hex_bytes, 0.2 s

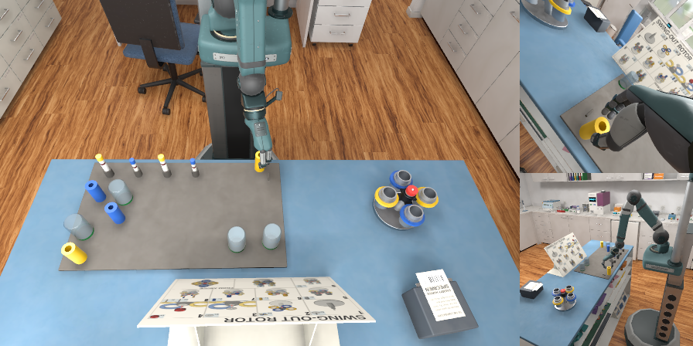R 37 776 600, -3 99 10, 25 10 -96, 41, tips 16 21 124, 21 75 125, 4 77 125. Base. Camera 862, 3 83 56, 100 -4 0

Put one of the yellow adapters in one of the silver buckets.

8018098058008008008947F479181680084180A80081A809800800800
